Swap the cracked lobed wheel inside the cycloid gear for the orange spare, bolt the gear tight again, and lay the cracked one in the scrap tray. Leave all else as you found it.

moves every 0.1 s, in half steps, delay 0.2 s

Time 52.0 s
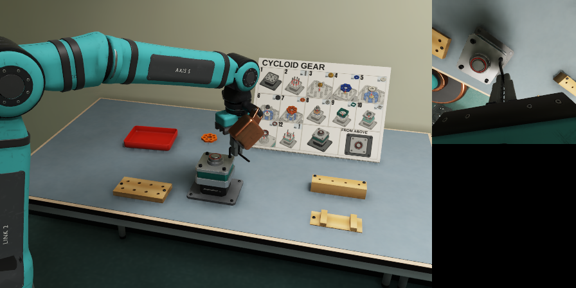C530 R513656514500600500584500554004

R497502497
hold
hold
hold
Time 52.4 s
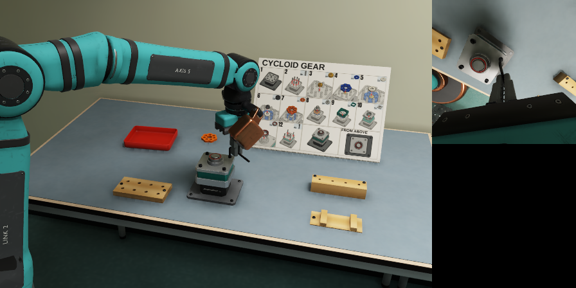C530 R513656514500600500584500554004

R500500500498492499500
R502500501500484500500
R504500502500478500500
R504500502500476500500
R503500503498476499500
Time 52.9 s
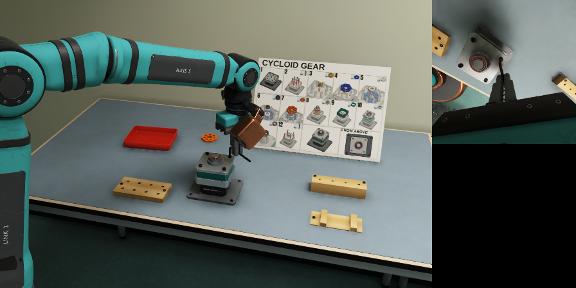C530 R513656515500600500581500558004

R503500503498476499500
R503500503501476498500
R503500503501476498500
hold
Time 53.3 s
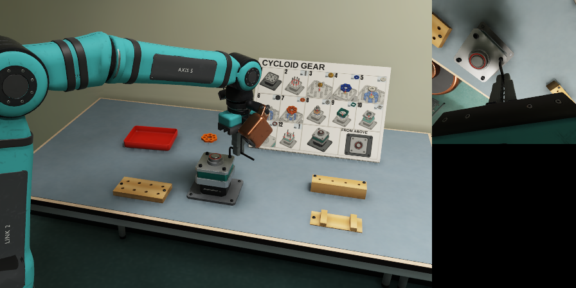C530 R514656515500600500573500569004

hold
hold
hold
R500500500500490500500
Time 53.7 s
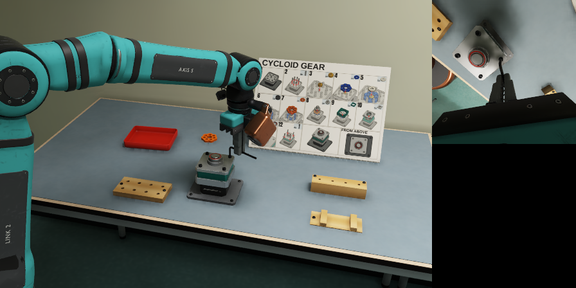C530 R515656516500600500566500575004

R503500503500480500500
R504500506500472500500
R504500506500470500500
R504500506500470500500
R502500505500470500500
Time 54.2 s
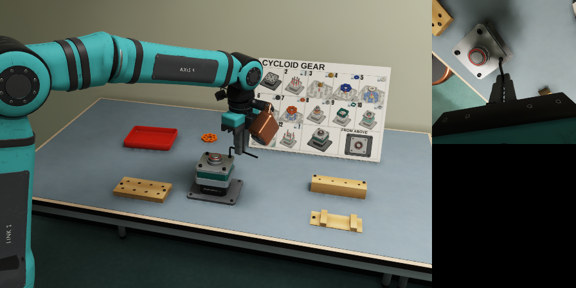C530 R515656516500600500559500580004

R501500507500470500500
R501500507499470497500
R501500507501470498500
R501500507500470500500
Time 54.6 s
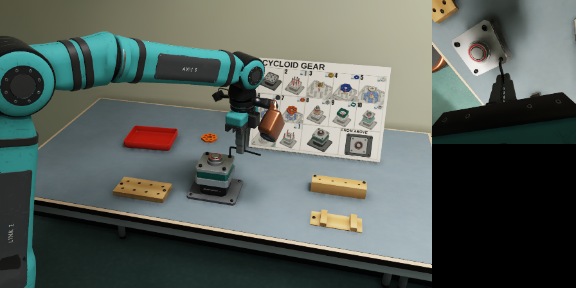C530 R516656518499600500544500590004

R501500507500470500500
R501500507500472500500
hold
R499500502500490500500
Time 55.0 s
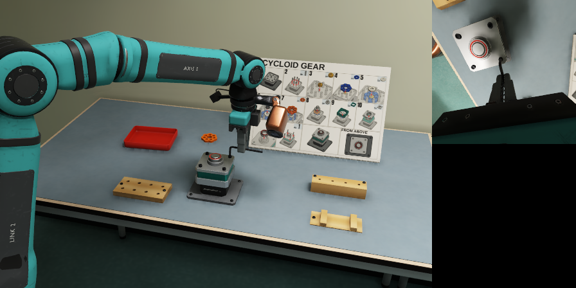C530 R517656519500600500528500596004

hold
hold
hold
R498500504501486498500
